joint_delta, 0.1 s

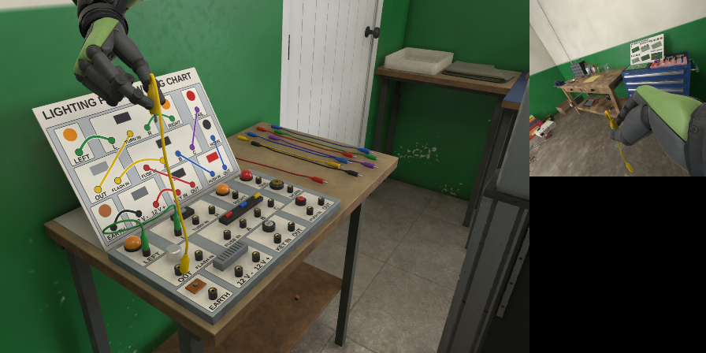R joints -35 101 63 79 129, 402 -470 1174, -19 76 -62, 96 27 4, 0, tips 15 37 124, 16 59 125, 7 45 63, -11 43 56. Torso joints 818. Camera 708 -35 1332, -69 -55 -47, -63 78 1

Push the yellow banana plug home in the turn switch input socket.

R483524514533472499t501516495i503484494m500500500r500500500
